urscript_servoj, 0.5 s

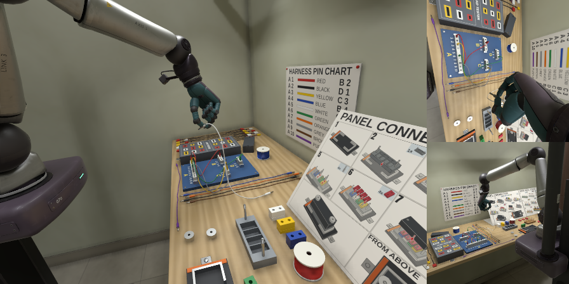R joints 20 33 52 92 -45 59 -3, 538 94 232, -15 -53 -84, 70 54 -46, 0, tips 18 39 106, 19 56 107, 6 45 63, -10 43 56, -22 42 51. Torso joints 663. Base. Camera 482 -495 405, 13 93 -35, 98 -18 -12
servoj([0.3570, 0.5783, 0.9062, 1.6070, -0.7883, 1.0233, -0.0484])
rq_move(255)
set_thumb([0.018, 0.039, 0.106])
set_index([0.019, 0.056, 0.107])
set_middle([0.006, 0.045, 0.063])
set_ring([-0.010, 0.043, 0.056])
set_little([-0.022, 0.042, 0.051])
set_torso([0.663])
set_base([0.000, 0.000, 0.0000])

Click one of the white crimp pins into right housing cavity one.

servoj([-0.1101, 0.7509, 0.6148, 1.4379, -1.2067, 1.1575, 0.5493])
set_thumb([0.020, 0.054, 0.097])
set_index([0.023, 0.040, 0.094])
set_ring([-0.010, 0.044, 0.055])
set_base([0.000, 0.000, 0.0002])
